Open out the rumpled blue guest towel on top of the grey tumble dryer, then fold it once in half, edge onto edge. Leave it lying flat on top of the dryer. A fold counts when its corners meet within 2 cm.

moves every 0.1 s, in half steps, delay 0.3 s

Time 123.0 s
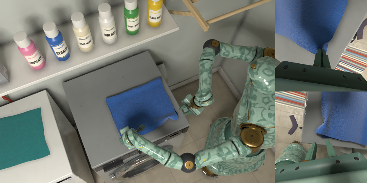C563 R554850395459591503429465561030e591793464 L474857361481594528542534416002e550818318

R504502494513474518500
R502502495513474517500
R502502495513474517500
R502502495512474519500
R500506496512474519500
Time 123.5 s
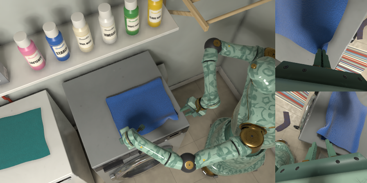C563 R554851394443582502424447537030e591789464 L474857361481594528542534416002e550818318

R497510497513474517500
R492514497513474517500
R490516497513474518500
R490518497513476517500
R493516498512478515500
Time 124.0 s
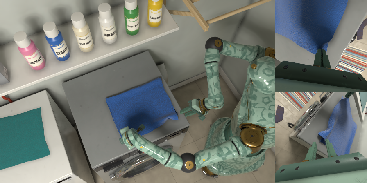C563 R554853393431572496428431511030e592787463 L474857361481594528542534416002e550818318

R495512498509482512500
R496508500505488507500
hold
hold
hold
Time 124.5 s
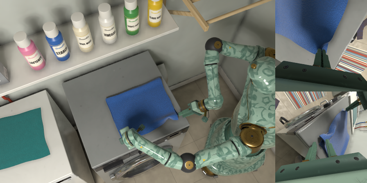C563 R551857392423563488438422490030e591788463 L474857361481594528542534416002e550818318

R497500497501500502500
R492502497
R485502495
R480502493
R480502493
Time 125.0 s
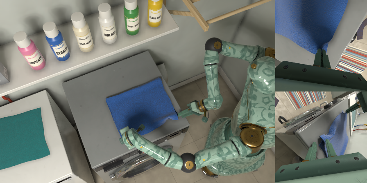C563 R550858392423562487439422489030e591789462 L474857361481594528542534416002e550818318

R481500496
R480500497
R481500496
R486500497
R491500499
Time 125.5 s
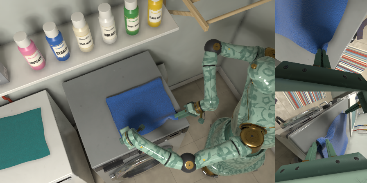C563 R545858390423562487439422489030e591791462 L474857361481594528542534416002e550818318

R494500500
hold
hold
R500500500500500500470
hold
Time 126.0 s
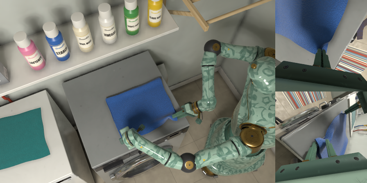C563 R542858390423562487439422489030e591791462 L474857361481594528542534416002e550818318

hold
hold
hold
hold
hold
R501492502 L501492502503500503500
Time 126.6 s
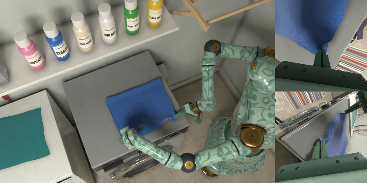C563 R542858390423562487439422489003e591792462 L474857361481594528542534416002e550818318

R500482506 L500484504507500506500
R499470513 L497472510510502509500
R498458518499500503500 L495462515516504513500
R495446527497502503500 L491450523520502518500
R492438535495506504500 L490442530522500519500
R490432542492508507500 L486436535526496522500
R488428547491508510500 L481432541526494524500
